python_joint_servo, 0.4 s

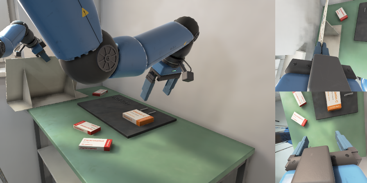R joints -9 23 82 26 -99 -75, 563 -38 211, 0 44 -90, 100 0 0, 94. L joints 61 16 92 21 -66 -70, 430 700 256, 60 40 -69, 4 -88 -48, 7. Torso joints 823. Base. Camera 93 -509 405, 61 74 -28, 77 -63 2
right.servo_j([-0.165, 0.394, 1.437, 0.453, -1.736, -1.309])
right.gripper.move(0.094)
left.servo_j([1.070, 0.282, 1.600, 0.372, -1.160, -1.216])
left.gripper.move(0.007)
torso.move(0.823)
base.move(0.000, 0.000, 0.000)

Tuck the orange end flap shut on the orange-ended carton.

right.servo_j([-0.163, 0.393, 1.439, 0.454, -1.737, -1.311])
left.servo_j([1.098, 0.355, 1.571, 0.381, -1.208, -1.226])
left.gripper.move(0.000)
